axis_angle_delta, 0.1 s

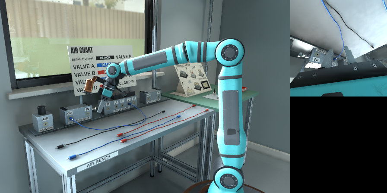R 657 320 116, 27 30 -91, -76 65 -1, 36. Camera -278 1014 483, 64 -73 -25, -75 -66 1

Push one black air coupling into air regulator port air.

position: -1.3 7.3 -0.4; rotation: 0.01 0.05 1.00 10.5
